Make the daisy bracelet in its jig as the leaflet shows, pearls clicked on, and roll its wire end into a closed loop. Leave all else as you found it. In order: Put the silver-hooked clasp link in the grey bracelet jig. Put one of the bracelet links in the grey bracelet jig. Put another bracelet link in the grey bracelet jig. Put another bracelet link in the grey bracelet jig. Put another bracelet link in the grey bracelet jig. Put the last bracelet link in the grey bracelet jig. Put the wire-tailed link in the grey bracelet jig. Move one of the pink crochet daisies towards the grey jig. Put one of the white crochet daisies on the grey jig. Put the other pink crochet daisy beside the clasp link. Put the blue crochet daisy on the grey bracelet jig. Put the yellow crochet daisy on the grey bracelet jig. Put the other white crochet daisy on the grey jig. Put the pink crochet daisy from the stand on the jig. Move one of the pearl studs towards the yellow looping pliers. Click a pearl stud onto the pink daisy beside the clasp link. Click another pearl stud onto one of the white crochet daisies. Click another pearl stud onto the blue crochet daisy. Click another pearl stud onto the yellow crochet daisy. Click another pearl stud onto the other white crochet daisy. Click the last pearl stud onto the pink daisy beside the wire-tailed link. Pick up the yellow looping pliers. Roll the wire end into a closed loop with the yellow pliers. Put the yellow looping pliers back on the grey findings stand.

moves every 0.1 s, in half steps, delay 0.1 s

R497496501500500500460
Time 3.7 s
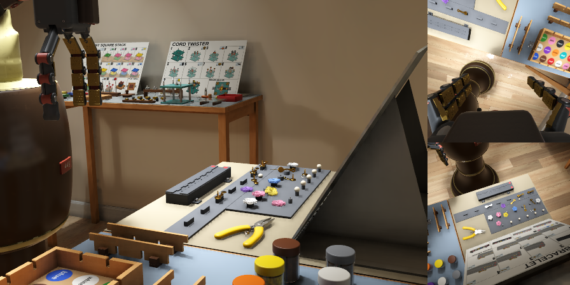C513 R442527434500600499490499400132e399381490

R506496508500496500460
R519498519500492500460
R544500535500482500500
R570500550500472500460
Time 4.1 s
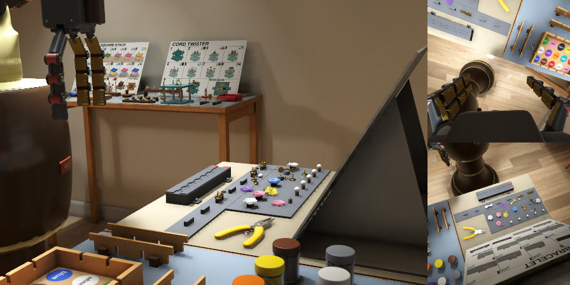C513 R445527436500600499494499400127e400381491

R586502561500466500460
R588502566501466498460
R584506566501466498460
R584510564501464498460
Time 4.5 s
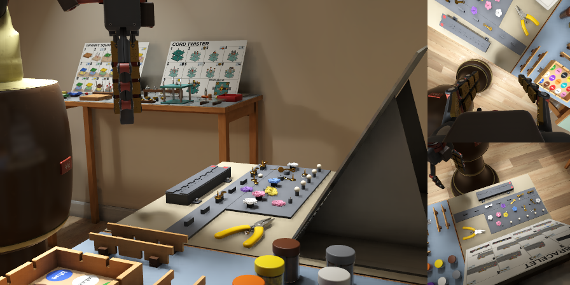C513 R463528447499600499517499402093e408383494

R584518564501464498460
R584524566501464496460
R584528566501466496460
R586532565501466498460
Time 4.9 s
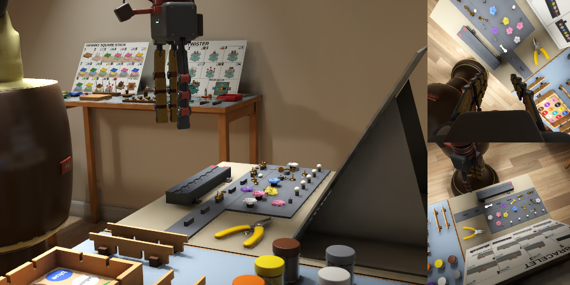C513 R481533460500600499542499409056e418387497

R588538566501464498460
R589540564503464499467
R587540563503464499500
R588540561501464496500
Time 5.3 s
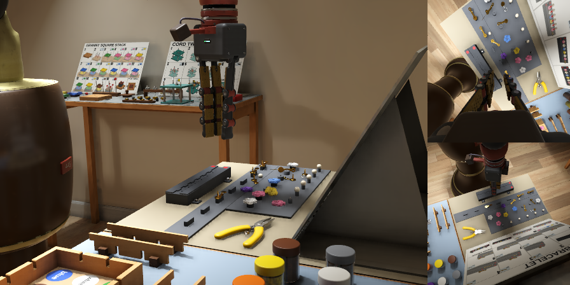C513 R500541472499600500563500422020e432395501

R590540562501464496500
R591538564501466496500
R591534564501466498500
R589530564501464498500
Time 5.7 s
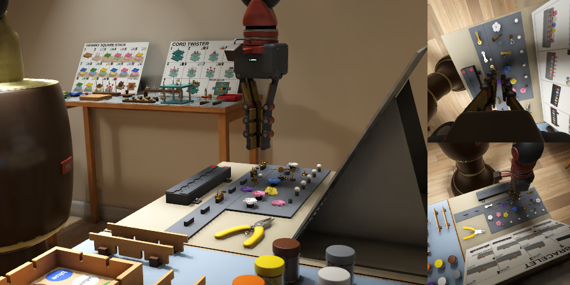C513 R519550485500600500580500441010e446405505

R584522558501466496500
R575516555501468496500
R558508543501476496500
R538502531501484498500
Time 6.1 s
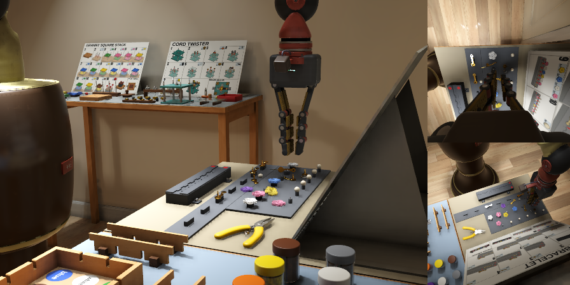C513 R537555496500600500592500461010e457416511

R520504515501492498500
R508508507501496498500
R500508500
R498504499
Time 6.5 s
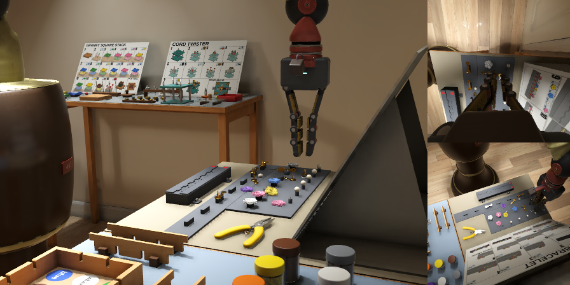C513 R541557500500600500594500466010e461420513

R498500499
R498500499
hold
hold
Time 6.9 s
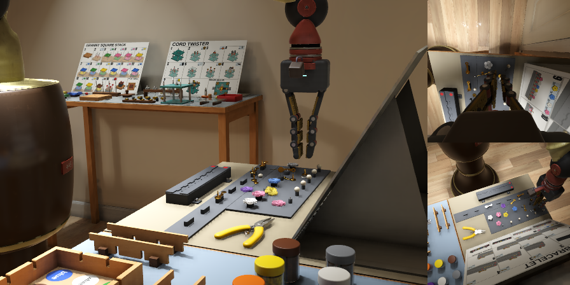C513 R541558499501600500594499466010e461420513

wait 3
R496494499
R496492499
hold
R496496499
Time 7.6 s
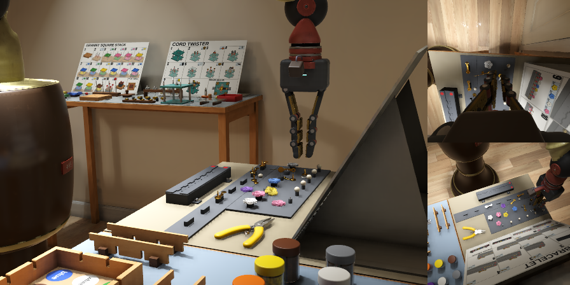C513 R541557499501600500594499466010e461420513

hold
hold
R501502498
R504508495
R504520495
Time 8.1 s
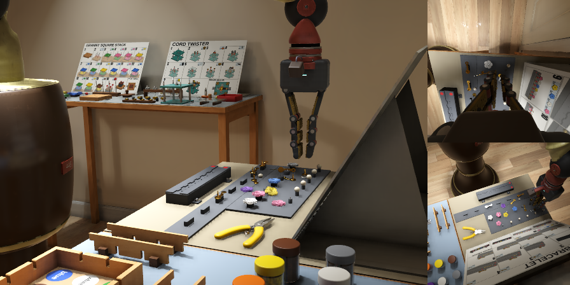C513 R541558499501600500594499466010e461420513

R501526496
R498526499
R496522499
R496514499
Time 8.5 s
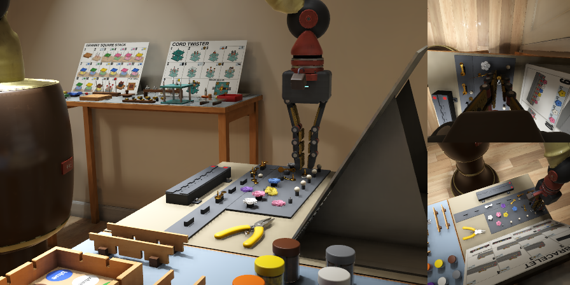C513 R542564499500600500594500466010e463424512

R496506499501500498490
R498500499
R498498499500500500500
hold
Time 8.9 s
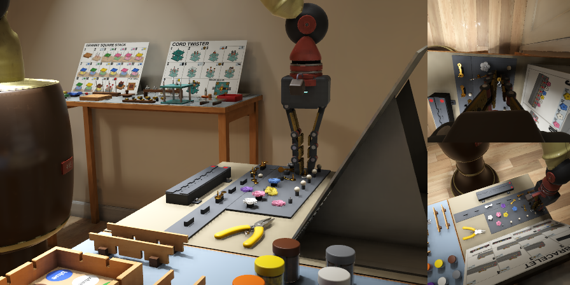C513 R542566499501600500594499466010e463426512

hold
hold
hold
hold
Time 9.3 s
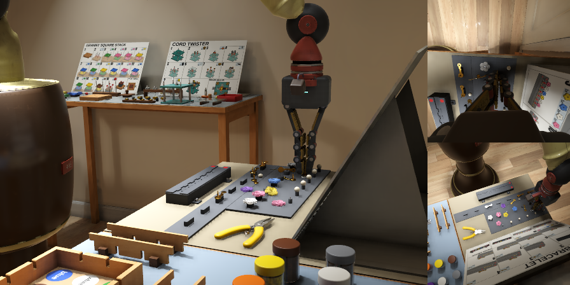C513 R542566499501600500594499466002e464426512

R496494499
R498482499
R498470499500502500500
R494470500500510500500
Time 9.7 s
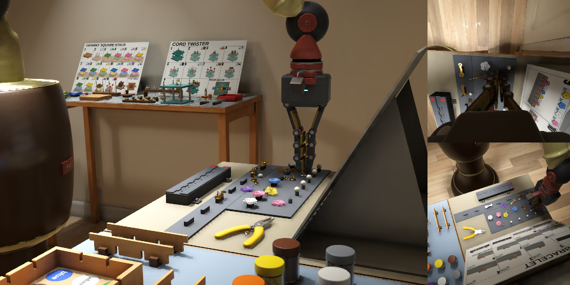C513 R542564499501600500594499466001e463425512

R484480497500524500500
R474478496500544500500
R466466494500562500500
R460468494500570500500
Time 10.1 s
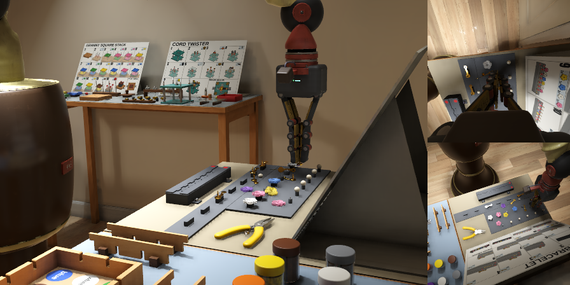C513 R538559498501600500584499446001e460421512

R460476494500572500500
R462488494501572503500
R464494493501572503500
R462498494500572500500
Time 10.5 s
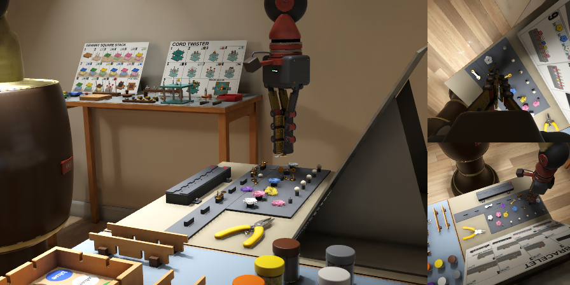C513 R530555498501600500546499411001e455414512

R462494494500572500500
R459494496500570500500
R462494494500570500500
R462496494499572502500
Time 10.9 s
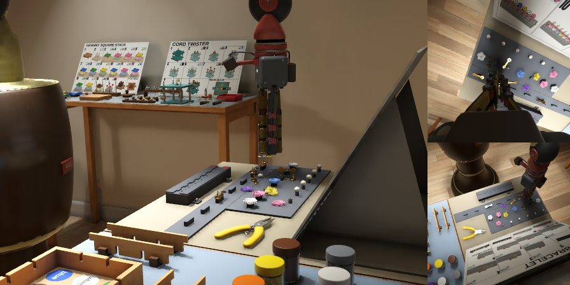C513 R522555497501600499497499400001e451410512

R464496495499572502500
R461500496500572500500
R461500496500572500500
R460498494500572500500
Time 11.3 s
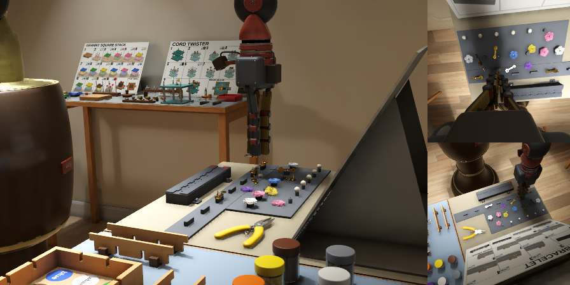C513 R514556497500600499448499415001e448407511

R463496492500572500500
R462498494500572500500
R461496496500572500500
R461496496500572500500
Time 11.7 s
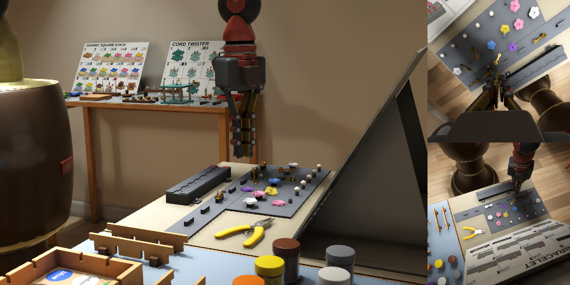C513 R507556497500600499412499452001e444404511

R461500496500570500500
R462506494500570500500
R462508494500572500500
R466508495500568500500
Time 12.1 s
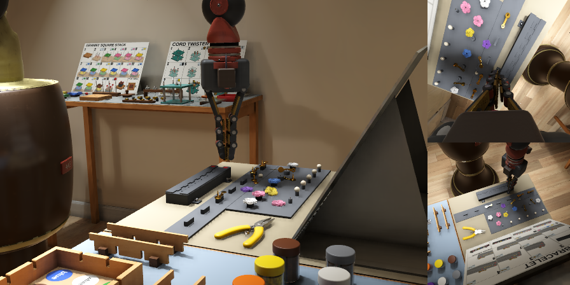C513 R500557496499600499400499501001e441402510

R468506496500560500500
R476502497500544500500
R484500497500528500500
R490502499
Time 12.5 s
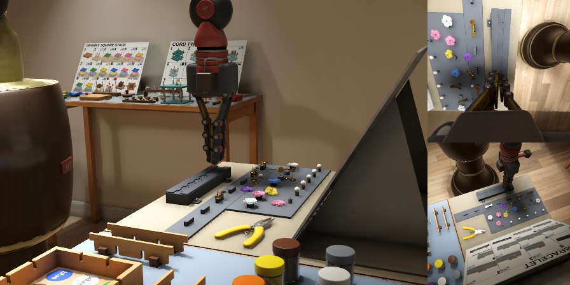C513 R495558496499600500408499539001e439401510

R496504501500504500500
hold
R498500499
R498498499
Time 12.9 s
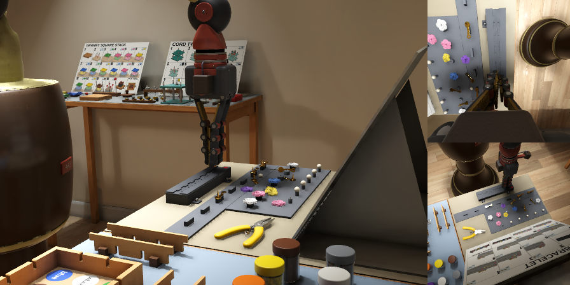C513 R495559496499600500409499542001e439401509

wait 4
R499498502
R501498503
R501500503
hold
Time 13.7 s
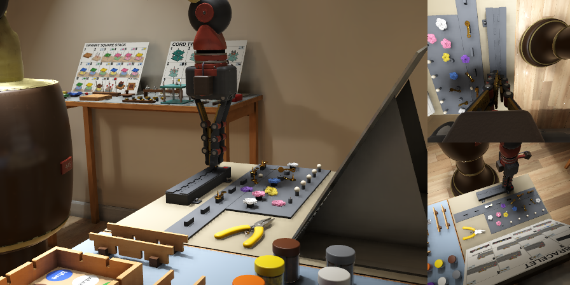C513 R495560496499600500409499542001e439402509

R499500502
R500500500
R498502499
R498502499
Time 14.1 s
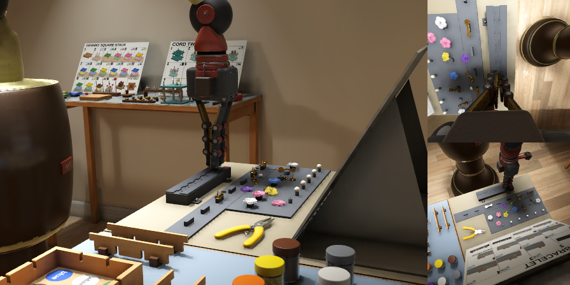C513 R495560496499600500409499542001e440402510

R497502501
hold
R497500501
R498500499
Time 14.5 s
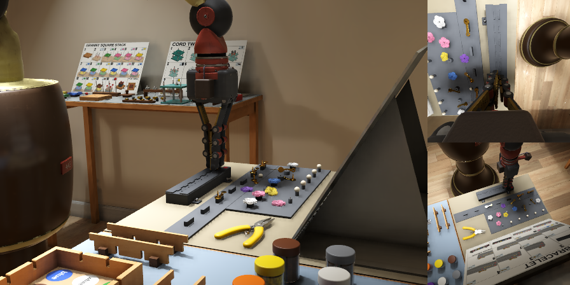C513 R495561496499600500409499542001e440403509

R501500498
hold
R500498500
hold
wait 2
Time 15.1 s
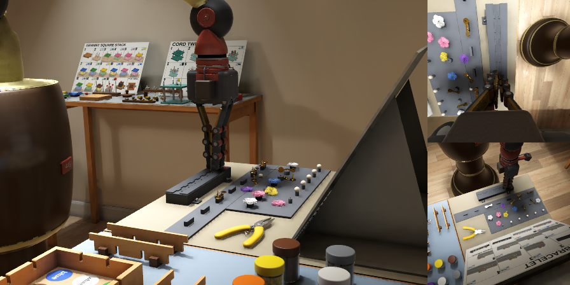C513 R495562496499600500409499542001e441403509

R498498499500500500514
R498498499500500500504
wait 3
R498498499
hold
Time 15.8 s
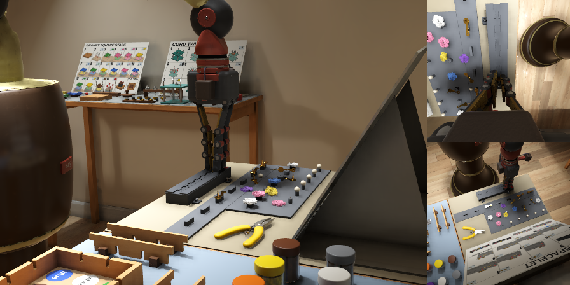C513 R496562496499600500409499542010e441403509

hold
R498490499
R498476499
R507468504
R519472514
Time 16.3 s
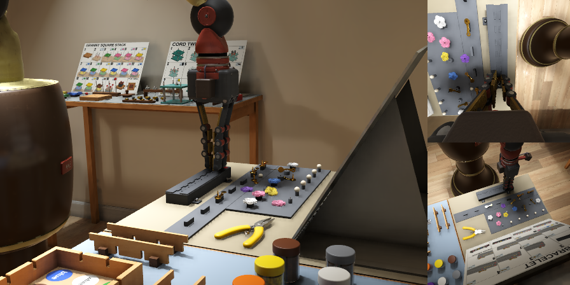C513 R496560496499600500409499542010e440402510

R543480528
R572486544
R589492551500502500500
R585498550
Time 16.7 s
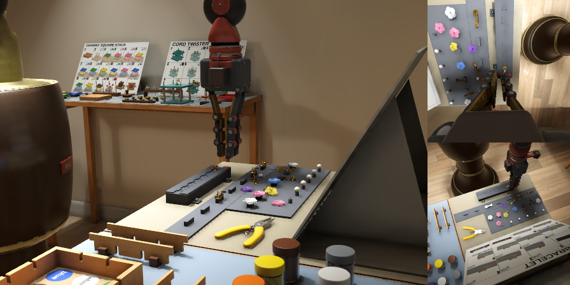C513 R504556501499600500409499542010e443403513

R565502539
R544500527
R522502515
R509506505
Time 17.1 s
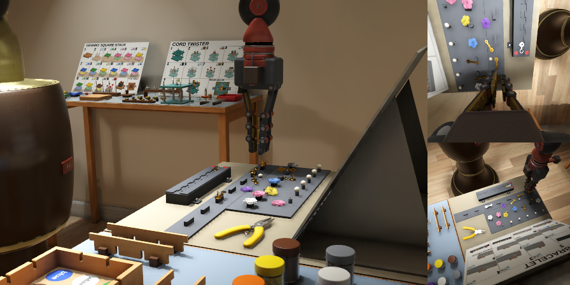C513 R519557510498600499410498543010e450408518

R500508500
R497508497
hold
hold
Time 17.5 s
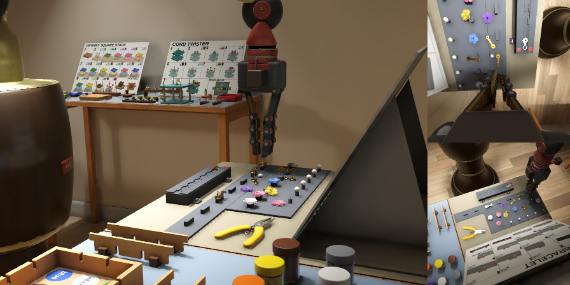C513 R521559511498600500409499542010e451410518

hold
hold
R498506499
R496516499
R496520499
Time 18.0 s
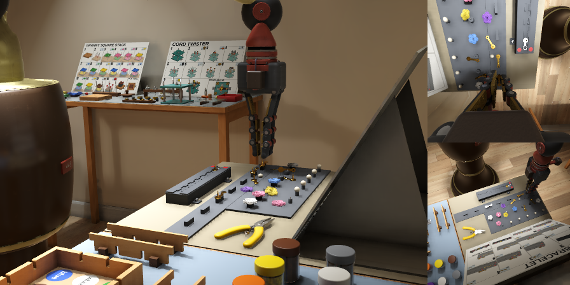C513 R521559511499600500409499542010e452410518

R499516497
R499510497
R498506499
hold
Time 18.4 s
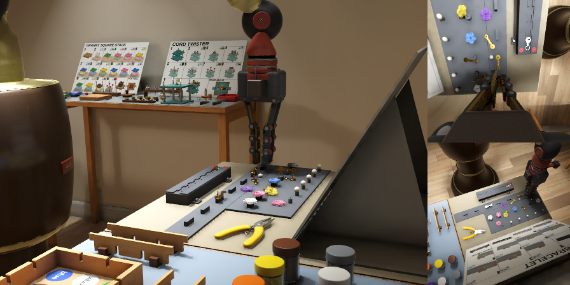C513 R521563510498600500409499542010e453413518

hold
R498496499501500498490
hold
hold
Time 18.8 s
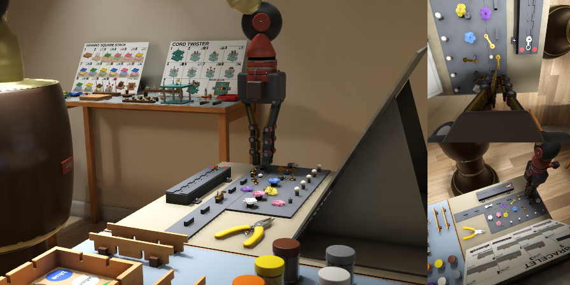C513 R521564511499600500409499542010e453413518

hold
hold
hold
R499494497
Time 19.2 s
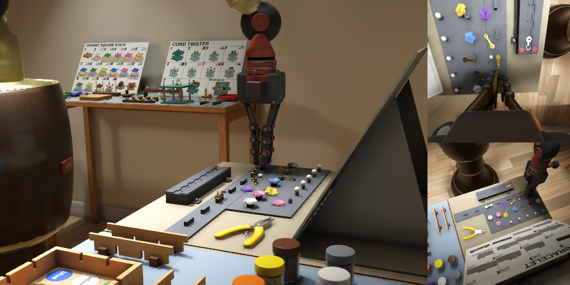C513 R521564511499600500409499542003e453413518

R499480497
R495466496
R485464489
R469472478
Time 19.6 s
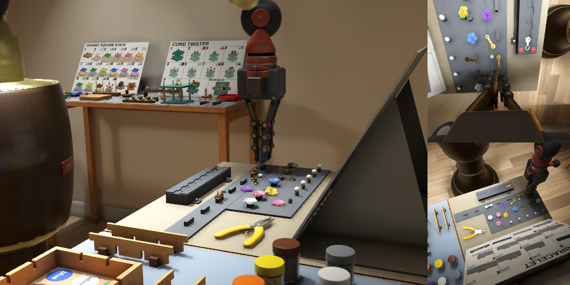C513 R521561510500600500409500542001e452411518

R448476460
R427478445
R419486439499502502500
R421494437
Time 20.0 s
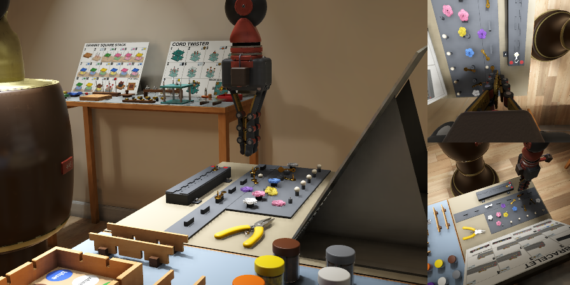C513 R511556503500600500409500542001e445404514

R426504441
R435506448
R451506462
R470502476
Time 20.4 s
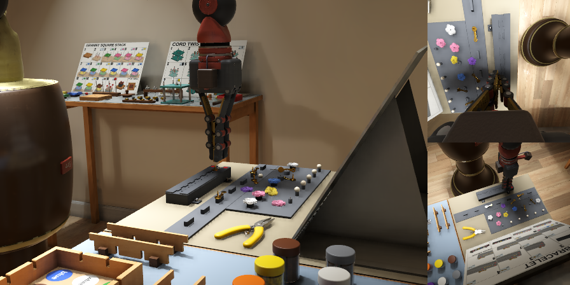C513 R496556492499600500410499543001e438400507

R487502489
R494504498500500500500
hold
hold
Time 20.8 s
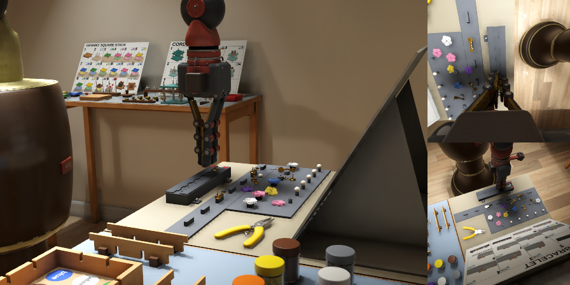C513 R492558489499600500410499543001e437400506

R498498499
hold
hold
hold
R501498504500502500500
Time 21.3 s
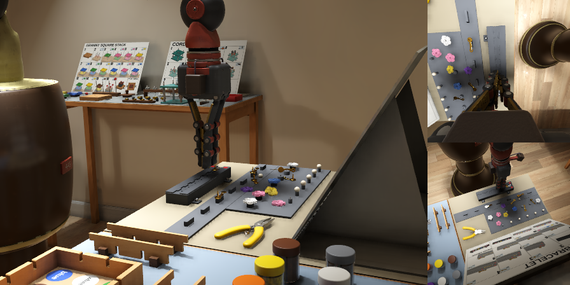C513 R492558488499600500410499543001e437401505

R503498509
R503500511500502500500
R501500509
R499500504
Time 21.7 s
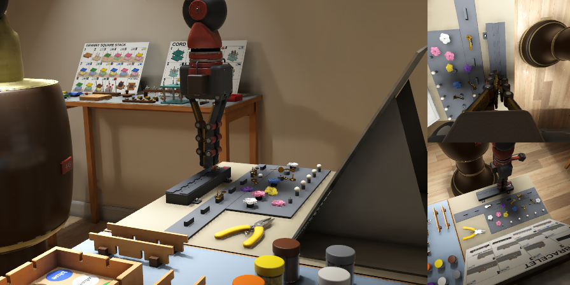C513 R492559490499600500410499545001e438401506

hold
R498498499
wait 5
R498500499
R498502499
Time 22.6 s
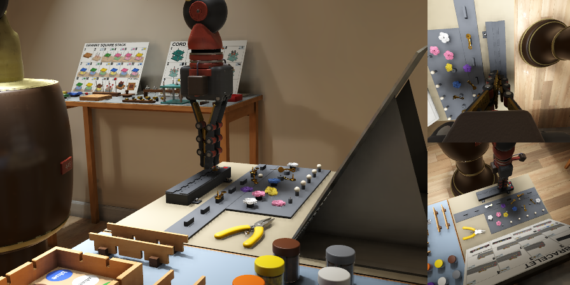C513 R493559490499600500410499545001e438401506

R497506501
R497506501
R498506499
R498504499
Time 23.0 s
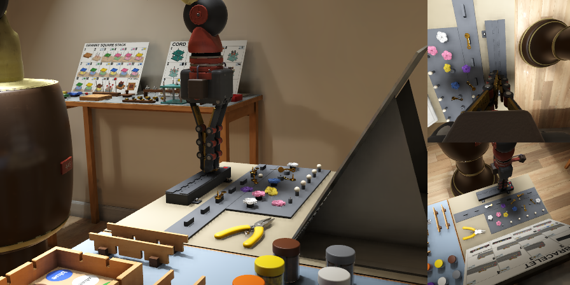C513 R493561490499600500410499545001e439402506

R497502501
R497500501
R500502500
hold
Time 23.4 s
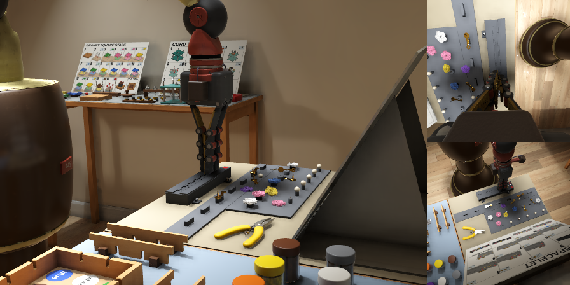C513 R493562490499600500410499545001e439403506

hold
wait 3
R500500500501502498514
R500500500501502498504
hold
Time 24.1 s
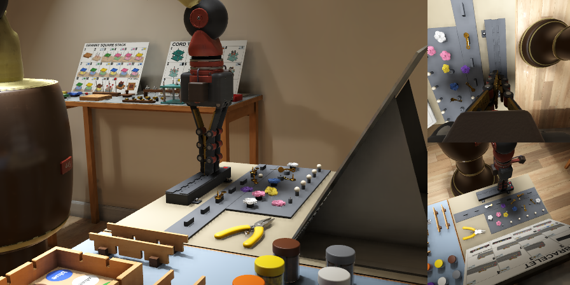C513 R493562490499600500411499545001e440403506

hold
hold
hold
R496490501
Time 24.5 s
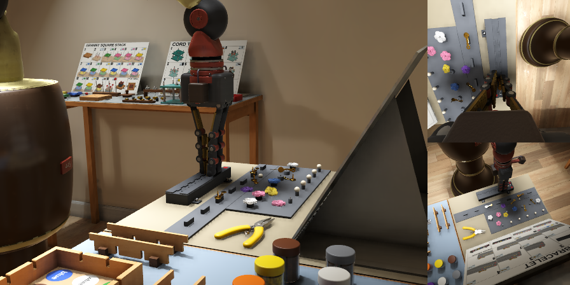C513 R493562490499600500411499545010e440403506

R496476501
R498468493
R500472479500502500500
R503482457499508502500
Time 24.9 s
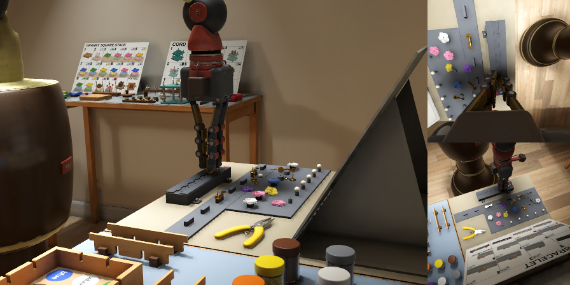C513 R493559490500600500411499545010e438401506

R509484432500512500500
R510486415500514500500
R508490408500514500500
R506498414498514499500
